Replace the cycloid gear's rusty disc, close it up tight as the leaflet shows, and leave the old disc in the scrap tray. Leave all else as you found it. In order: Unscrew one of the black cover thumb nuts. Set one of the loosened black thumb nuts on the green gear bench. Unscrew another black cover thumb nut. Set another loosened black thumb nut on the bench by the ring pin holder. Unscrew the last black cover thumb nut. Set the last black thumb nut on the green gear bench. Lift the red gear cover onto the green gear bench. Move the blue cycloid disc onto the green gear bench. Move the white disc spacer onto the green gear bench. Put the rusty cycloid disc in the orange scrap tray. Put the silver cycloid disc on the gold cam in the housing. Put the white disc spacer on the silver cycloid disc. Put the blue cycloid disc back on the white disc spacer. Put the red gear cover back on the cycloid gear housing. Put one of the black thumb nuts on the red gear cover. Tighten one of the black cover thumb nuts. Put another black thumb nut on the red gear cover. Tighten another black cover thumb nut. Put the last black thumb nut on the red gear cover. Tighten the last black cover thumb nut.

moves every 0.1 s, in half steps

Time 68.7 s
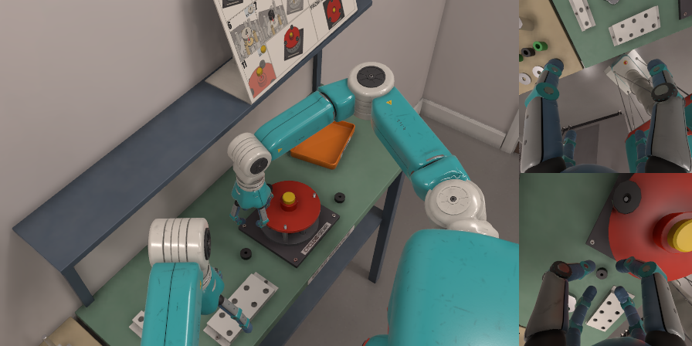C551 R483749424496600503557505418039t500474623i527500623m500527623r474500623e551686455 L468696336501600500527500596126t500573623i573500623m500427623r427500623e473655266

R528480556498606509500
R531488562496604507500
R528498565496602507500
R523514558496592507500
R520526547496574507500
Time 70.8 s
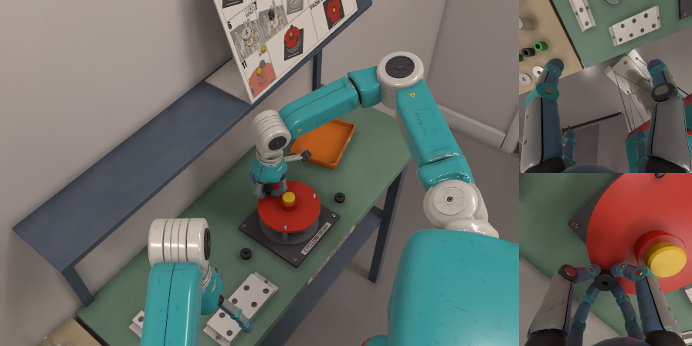C551 R492753445492599507449502414022t500482623i517500623m500518623r482500623e566684459 L468696336501600500527500596126t500573623i573500623m500427623r427500623e473655266

R501498499507410495500t500532476i460500464m500460465r541500464
R501496499508394494500t500531477i461500465m500461466r540500465e499494499
R501496499509392492500i461500467m500462468r540500466
R501496499509392492500
R501496499508392494500
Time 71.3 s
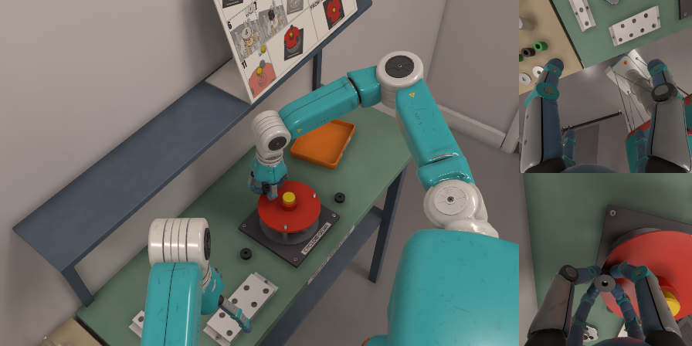C551 R492753445492599507540510409020t500483623i517500622m500517622r483500622e566684459 L468696337501600500527500596126t500573623i573500623m500427623r427500623e473655266

R501496499508392494500
R501496499509390492500
R501496499511390494500
R501496499511392494500i461499465r538499468e499492499
R503496500509392492500
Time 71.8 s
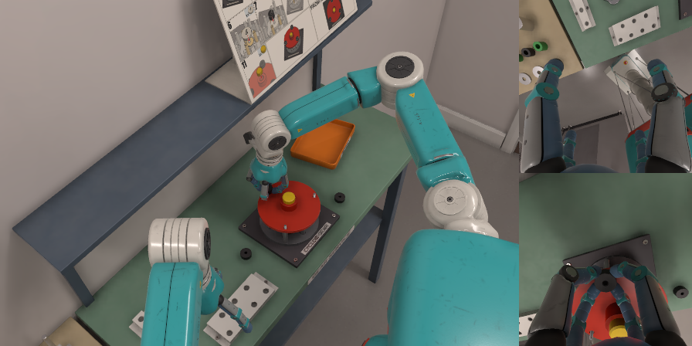C551 R492753445492599507597510478020t500483623i517500623m500517622r483500622e566684459 L468696337501600500527500596126t500573623i573500623m500427623r427500623e473655266

R503496500509392492500
R503496500510392495500
R503496500510390495500
R503496500511390494500i460499464r538499469
R503496500511392494500
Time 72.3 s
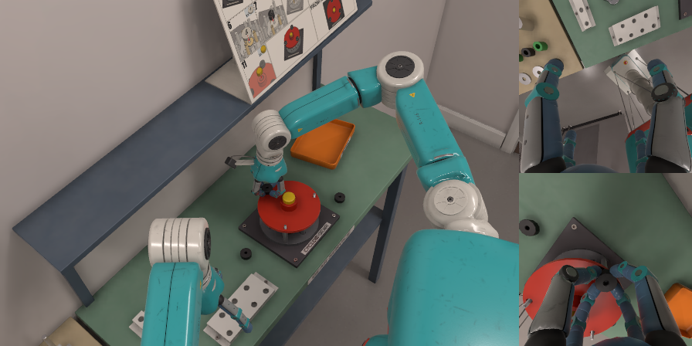C551 R492753445492599506560500580020t500484623i517500623m500517622r484500621e566684459 L468696337501600500527500596126t500573623i573500623m500427623r427500623e473655266

R503496500509392492500
R503496500509392492500i460499464m501461467r537499470
R503496500510390495500e499494499
R503496500510390495500
R501496501510392495500
